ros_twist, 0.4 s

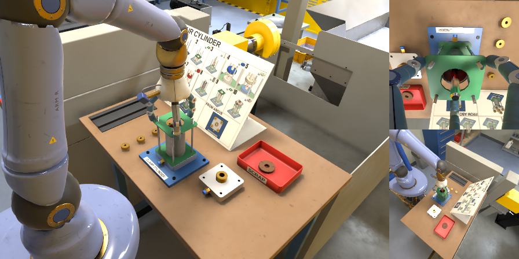R 427 60 153, 0 0 -100, 58 81 0, 105, tips 0 -59 147, 55 32 146, -50 31 147. Base. Camera 1 -407 646, 57 52 -64, 69 -72 3

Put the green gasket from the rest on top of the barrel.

twist: {linear: {x: 0.002, y: -0.001, z: -0.015}, angular: {x: 0.00, y: 0.00, z: 0.00}}
gripper: {position: 0.090}
thumb: {thumb_x: 0.000, thumb_y: 0.000, thumb_z: 0.000}
index: {index_x: 0.000, index_y: 0.000, index_z: 0.000}
middle: {middle_x: 0.000, middle_y: 0.000, middle_z: 0.000}
cmd_vel: {linear: {x: 0.000, y: 0.000}, angular: {z: 0.000}}
